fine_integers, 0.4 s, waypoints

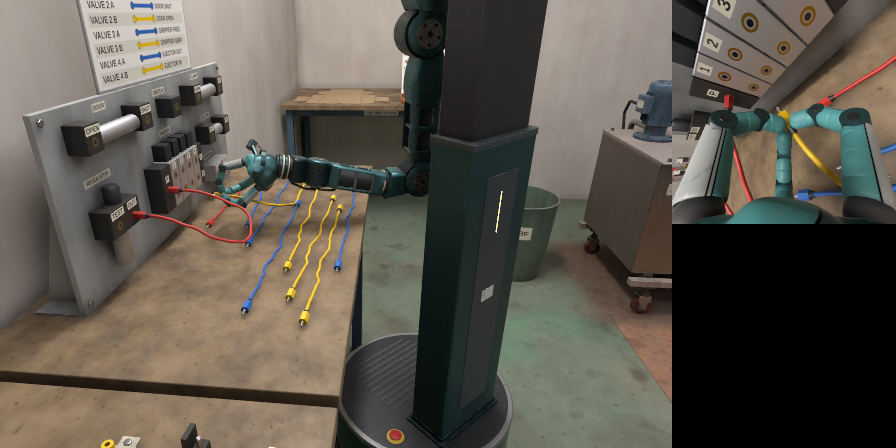R 309 435 896, 44 79 -43, -15 -41 -90, 9, tips 0 -7 136, 14 8 136, -14 8 136. Base. Camera -690 864 1290, 71 -56 -42, -62 -78 -2
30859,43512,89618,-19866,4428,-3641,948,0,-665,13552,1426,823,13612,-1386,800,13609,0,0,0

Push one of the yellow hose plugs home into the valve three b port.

33169,41871,90554,-19816,8376,-4450,0,0,-523,13511,129,125,12542,-95,206,12512,-15,-1,-4
